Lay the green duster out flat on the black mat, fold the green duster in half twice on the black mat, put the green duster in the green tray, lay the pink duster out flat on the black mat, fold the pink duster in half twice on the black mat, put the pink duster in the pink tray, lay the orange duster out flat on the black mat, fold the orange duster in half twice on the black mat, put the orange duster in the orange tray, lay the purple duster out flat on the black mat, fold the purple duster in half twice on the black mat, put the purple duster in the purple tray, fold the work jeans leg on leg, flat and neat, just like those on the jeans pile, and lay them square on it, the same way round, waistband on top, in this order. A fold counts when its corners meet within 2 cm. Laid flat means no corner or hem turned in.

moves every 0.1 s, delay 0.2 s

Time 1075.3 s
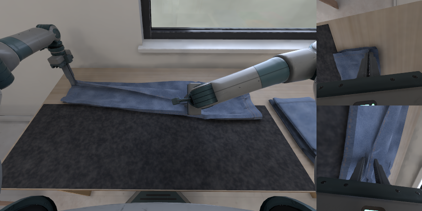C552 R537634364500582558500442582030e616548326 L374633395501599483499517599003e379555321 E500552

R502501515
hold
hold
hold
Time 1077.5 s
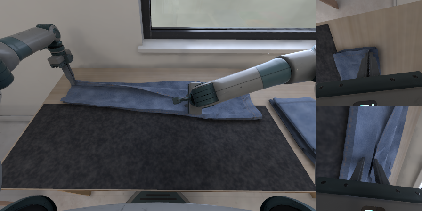C552 R537633363499582558501442582039e617549326 L374633394500599483500517599003e379555321 E500552

R501488501480500500500
R502487504478500501500
R503488505478500501500
R504491508477500501500
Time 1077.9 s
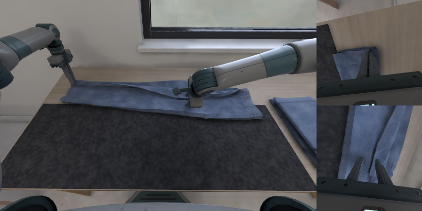C552 R538630363500591540500460591040e617540325 L374632394500599483500517599003e379555321 E500552

R505493509478500501500e491489504
R504494510481500501500
R503496507486500501500
R502497504
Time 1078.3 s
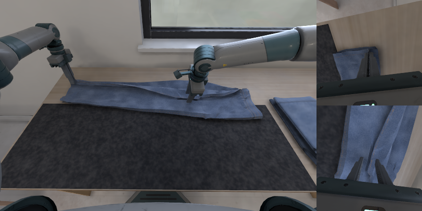C552 R539628366500598518500482598040e615536325 L374632394500599483499517599003e379555321 E500552

R501498501496500500500
hold
hold
hold
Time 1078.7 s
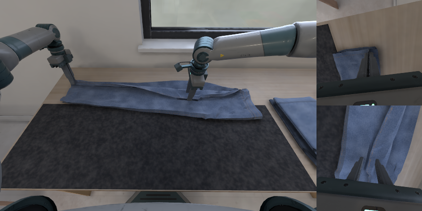C552 R539628367500599510500490599040e614536326 L374633394500599483500517599003e379555321 E500552

hold
R501504501500500500503
R500509502
R500516504500500500495
R500519505
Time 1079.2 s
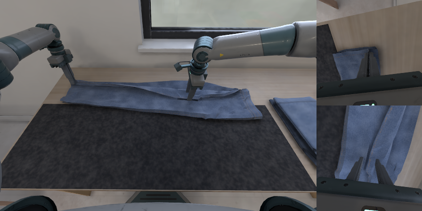C552 R539628367500600510500490600043e614537326 L374633394500599483499517599003e379555321 E500552

R500517505
R501513504
R501507502
hold
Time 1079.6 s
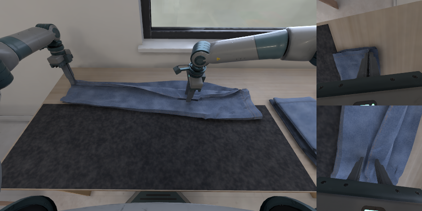C552 R539634369500600510500490600038e613540327 L374633394500599483500517599003e379555320 E500552

hold
hold
R500500498500500500490
R500500497500500500490
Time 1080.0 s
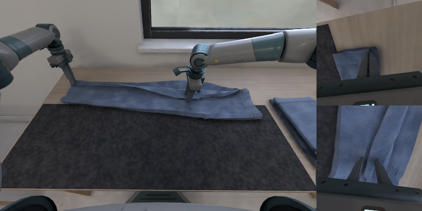C552 R539635369500600510500490600038e612541328 L374633394500599483500517599003e379555321 E500552

R500500496500500500494
R500500497
hold
hold
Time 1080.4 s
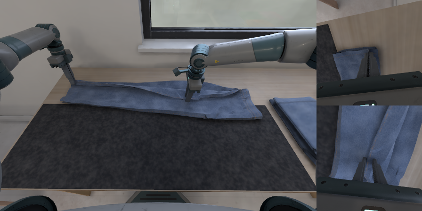C552 R539636369500600510500490600022e612541328 L374633394500599483499517599003e379555321 E500552

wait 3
R501500498500500500490
R501500497500500500490
R501500497500500500490
R501500498500500500494
R501499499500500500494
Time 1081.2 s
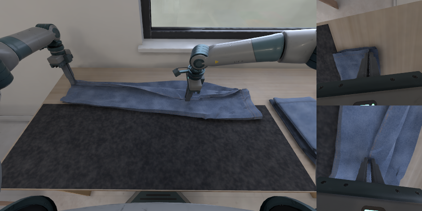C552 R539636368500600510500490600012e613541328 L374633394500599483500517599003e379555321 E500552

R501499499500500500495
hold
hold
hold
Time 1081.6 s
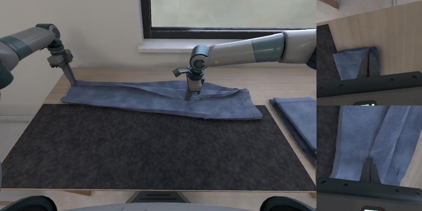C552 R539636368500600510500490600000e613541328 L374633394500599483500517599003e379555321 E500552

hold
R500495501498500500500
R500492502495500500500
R500491502
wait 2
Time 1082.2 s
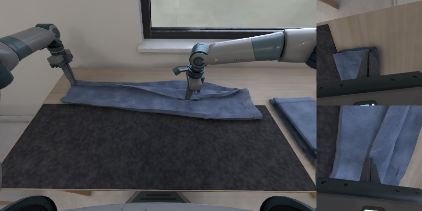C552 R539634369500600506500494600000e612540328 L374633394500599483500517599003e379555321 E500552

hold
hold
hold
R501501501500500501540
R501503503500500501540
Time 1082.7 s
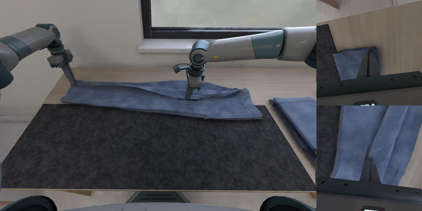C552 R539634369500600505500495600000e612540328 L374633394500599483500517599003e379555321 E500552

R501506503500500500521
R501508502500500500500
R500508500
R501507500
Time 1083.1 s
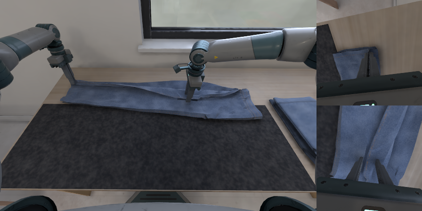C552 R539635370500600505500495600042e611541328 L374633394500599483499517599003e379555321 E500552

R501505499
hold
hold
hold
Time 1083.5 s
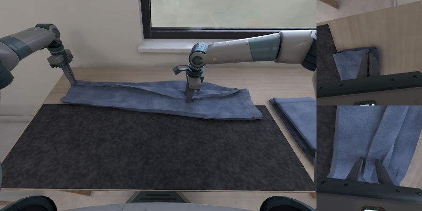C552 R539637370500600505500495600042e611542328 L374633394500599483500517599003e379555321 E500552

R500501497500500500490
R500501495e498498501
R500501494500500500497
hold
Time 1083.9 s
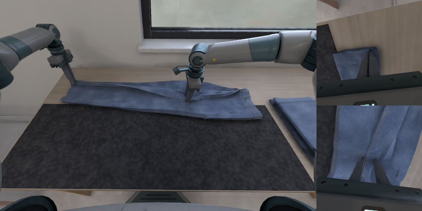C552 R539637370500600505500495600032e611542328 L374633394500599483499517599003e379555321 E500552

hold
hold
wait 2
R501501498499500500505
hold
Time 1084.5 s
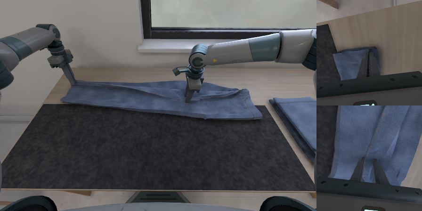C552 R539637369500600505500495600029e611542328 L374633394500599483500517599003e379555321 E500552

R501501498499500500497
hold
R501501498500500500500
hold
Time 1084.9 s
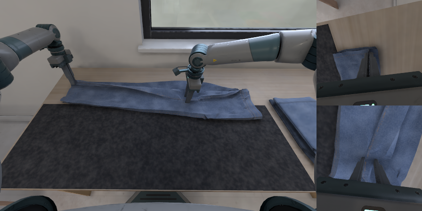C552 R539637369500600505500495600031e611542328 L374633394500599483499517599003e379555321 E500552

hold
R501501496500500500490
R501501494
R501501494500500500497
hold
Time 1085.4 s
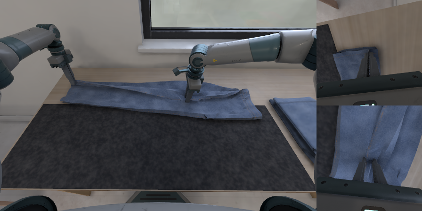C552 R539637369500600505500495600022e611542328 L374633394500599483500517599003e379555321 E500552

hold
hold
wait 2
R501501495499500500481
R501501493
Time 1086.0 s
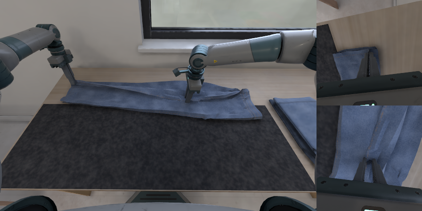C552 R539637368500600506500494600019e612542328 L374633394500599483500517599003e379555321 E500552

R501501493
hold
hold
hold
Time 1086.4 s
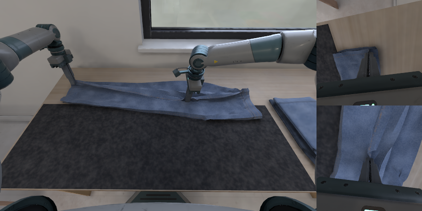C552 R539637367500600505500495600003e612541328 L374633394501599483500517599003e379555321 E500552

hold
R502495500499500500500
R502488502498500500500
R502478505496500500500
